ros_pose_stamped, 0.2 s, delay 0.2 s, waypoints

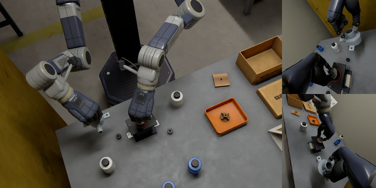R 598 -274 161, -1 0 -100, 75 66 -1, 14, tips 16 26 124, 15 64 125, 6 45 63, -10 43 56, -22 42 51. L 648 -128 123, 4 -3 -100, -74 67 -5, 3, tips 16 -33 124, 16 -58 125, 7 -45 63, -10 -43 56, -22 -42 51. Base. Camera 1059 -171 1027, -48 8 -87, 34 93 -10
right_pose: {position: {x: 0.5976, y: -0.2741, z: 0.1606}, orientation: {x: -0.415, y: -0.910, z: 0.001, w: 0.007}}
right_gripper: {position: 0.0136}
right_thumb: {thumb_x: 0.0156, thumb_y: 0.0258, thumb_z: 0.1242}
right_index: {index_x: 0.0153, index_y: 0.0643, index_z: 0.1255}
right_middle: {middle_x: 0.0062, middle_y: 0.0446, middle_z: 0.0628}
right_ring: {ring_x: -0.0099, ring_y: 0.0431, ring_z: 0.0556}
right_little: {little_x: -0.0217, little_y: 0.0416, little_z: 0.0510}
left_pose: {position: {x: 0.6477, y: -0.1278, z: 0.1227}, orientation: {x: -0.405, y: 0.914, z: -0.023, w: 0.012}}
left_gripper: {position: 0.0035}
left_thumb: {thumb_x: 0.0156, thumb_y: -0.0332, thumb_z: 0.1240}
left_index: {index_x: 0.0158, index_y: -0.0583, index_z: 0.1252}
left_middle: {middle_x: 0.0069, middle_y: -0.0450, middle_z: 0.0630}
left_ring: {ring_x: -0.0100, ring_y: -0.0433, ring_z: 0.0561}
left_little: {little_x: -0.0221, little_y: -0.0415, little_z: 0.0514}
base: {forward: 0.0000, left: 0.0000, turn_left: 0.000}

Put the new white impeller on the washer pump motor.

right_pose: {position: {x: 0.5976, y: -0.2734, z: 0.1610}, orientation: {x: -0.415, y: -0.910, z: 0.001, w: 0.007}}
right_gripper: {position: 0.0000}
right_thumb: {thumb_x: 0.0168, thumb_y: 0.0459, thumb_z: 0.1183}
right_index: {index_x: 0.0189, index_y: 0.0438, index_z: 0.1187}
right_middle: {middle_x: 0.0061, middle_y: 0.0437, middle_z: 0.0633}
right_ring: {ring_x: -0.0100, ring_y: 0.0434, ring_z: 0.0553}
right_little: {little_x: -0.0212, little_y: 0.0409, little_z: 0.0511}
left_pose: {position: {x: 0.6480, y: -0.1262, z: 0.1189}, orientation: {x: -0.405, y: 0.914, z: -0.023, w: 0.012}}
left_gripper: {position: 0.0000}
left_thumb: {thumb_x: 0.0165, thumb_y: -0.0399, thumb_z: 0.1220}
left_index: {index_x: 0.0166, index_y: -0.0518, index_z: 0.1231}
left_middle: {middle_x: 0.0068, middle_y: -0.0450, middle_z: 0.0630}
left_ring: {ring_x: -0.0101, ring_y: -0.0435, ring_z: 0.0558}
left_little: {little_x: -0.0210, little_y: -0.0407, little_z: 0.0513}
base: {forward: 0.0001, left: 0.0000, turn_left: 0.000}
